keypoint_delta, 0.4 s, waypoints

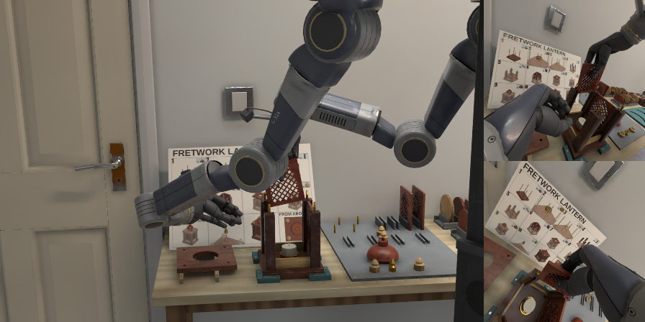R 89 356 1471, 2 100 -1, -8 2 100, 2, tips 14 32 126, 22 50 124, 6 49 122, -10 43 53, -22 41 51. L -26 437 1367, 86 49 13, 2 22 -98, 11, tips 15 -34 124, 21 -60 126, 4 -60 125, -12 -60 122, -28 -62 109. Base. Camera 581, -1 21 98, 100 3 0

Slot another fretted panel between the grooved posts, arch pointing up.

R502507498493501511494500502t503519493i500498499m500499499r499500502l501500501 L499499500500499505500501496t500500500i500500500m500500500r500500500l500500500 B500500500
